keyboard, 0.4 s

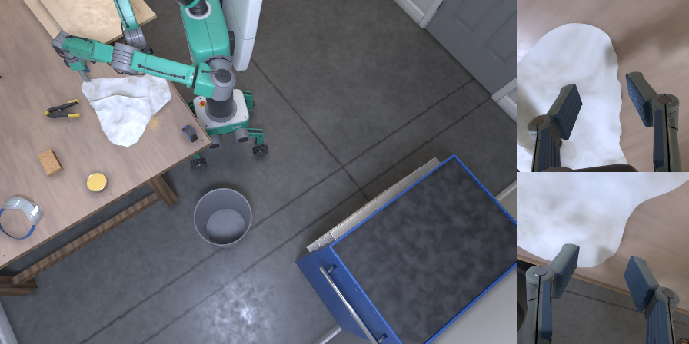R -466 1390 1000, 0 100 0, -71 0 71, 44. L -747 1384 948, 1 100 0, -20 0 98, 43. Base. Camera 2225, 5 95 32, 100 -5 0

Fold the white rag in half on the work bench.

R> d1 f16 s1 L> a2 f20 w1
